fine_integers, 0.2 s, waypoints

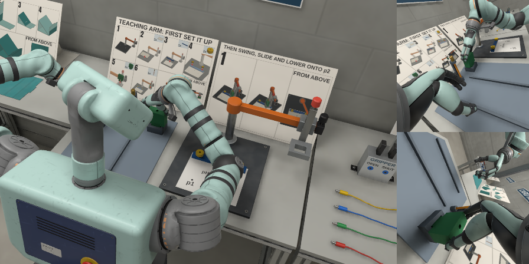R 571 73 916, 40 2 -92, -4 100 0, 65, tips 13 1 106, 18 80 107, 4 77 105. L 466 278 946, -26 -33 -91, -78 62 0, 44, tips 13 -11 104, 18 -68 106, 3 -68 105. Base. Camera -292 -337 1753, 69 20 -70, 34 -94 6
57132,7315,91624,-603,27277,162,6504,1285,86,10603,1767,8010,10690,358,7691,10534,46610,27828,94621,11857,-24653,2672,4433,1285,-1102,10432,1811,-6789,10554,302,-6800,10484,0,0,0

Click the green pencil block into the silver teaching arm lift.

56864,7324,93553,-624,27281,75,4862,1344,1500,10735,1767,7210,10790,358,6891,10434,46561,27875,94587,11854,-24653,2681,4452,1389,-966,10463,1807,-6837,10557,312,-6889,10497,-26,6,3
